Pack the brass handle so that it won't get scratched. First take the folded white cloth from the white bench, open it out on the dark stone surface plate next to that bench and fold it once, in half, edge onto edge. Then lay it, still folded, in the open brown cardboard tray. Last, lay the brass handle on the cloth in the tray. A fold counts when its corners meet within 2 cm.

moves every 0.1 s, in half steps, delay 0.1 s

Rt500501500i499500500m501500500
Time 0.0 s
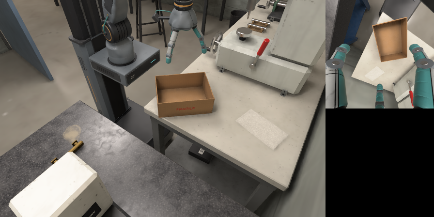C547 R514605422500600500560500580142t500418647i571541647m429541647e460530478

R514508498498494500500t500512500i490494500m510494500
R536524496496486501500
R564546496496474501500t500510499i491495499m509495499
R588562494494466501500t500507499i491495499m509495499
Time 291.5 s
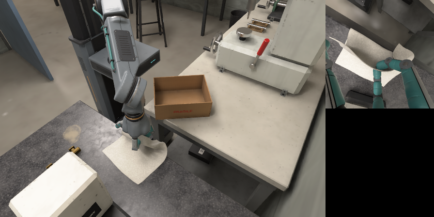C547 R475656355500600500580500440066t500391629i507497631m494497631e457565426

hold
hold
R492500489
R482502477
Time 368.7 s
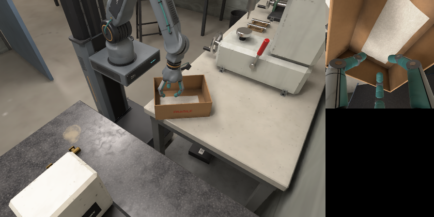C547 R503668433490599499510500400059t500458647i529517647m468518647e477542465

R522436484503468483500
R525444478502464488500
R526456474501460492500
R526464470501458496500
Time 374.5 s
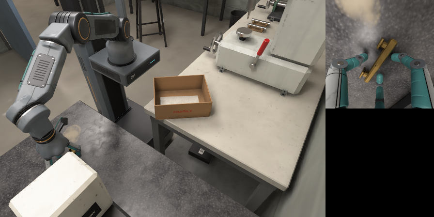C547 R408664342500600500578500438062t500461647i533519646m466520647e421579416

R500498502
hold
Rt500505500i496498500m505497500
hold
Rt500505500i496498500
Rt500505500i496498500m505497500
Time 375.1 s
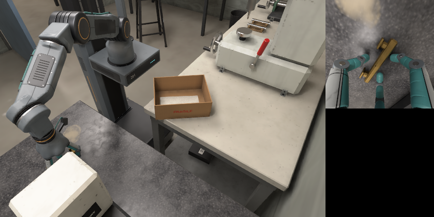C547 R408664342500600500578500438054t500465647i530518646m470517647e421579416

Rt500505500i496498500m505497500
Rt500505500i496498500m505497500
Rt500505500i496498500m505497500
Rt500505500i496497500m505497500
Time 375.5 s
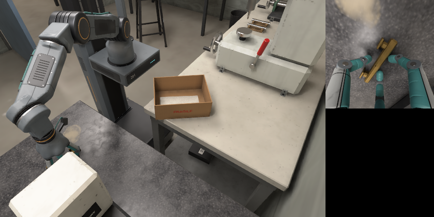C547 R408664342500600500578500438042t500471647i526515646m476514647e421579416

Rt500505500i496497500m505497500
Rt500505500i496497500m505497500
Rt500505500i496498500m505497500
Rt500505500i496498500m505497500
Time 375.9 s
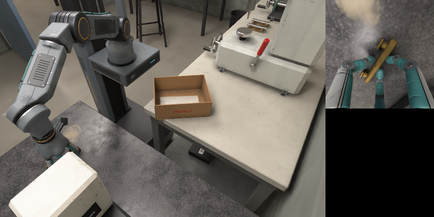C547 R408664342500600500578500438030t500478647i521512646m481511647e421579416

Rt500505500i496498500m505497500
Rt500505500i496498500m505497500
Rt500499500i496498500m501499499
Rt500499499i496497500
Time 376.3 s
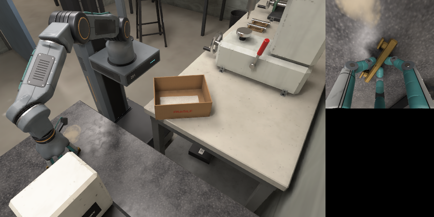C547 R408664342500600500578500438021t500482647i517510647m486509648e421578416

Ri496497500
Ri496497500
Ri495497500
Ri495496499
Ri494496499
Ri494496499
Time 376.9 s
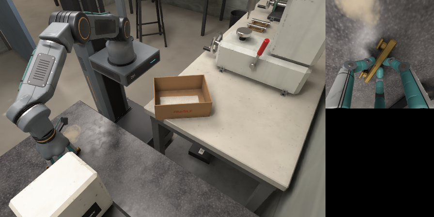C547 R408664342500600500578500438018t500480646i512508648m485509646e422578416

Ri494496499
Ri494495499
Ri497497498
Rt500507497i490493493m508496496
Rt500513495i483489488m515491492
Rt500516492i480486485m518489489
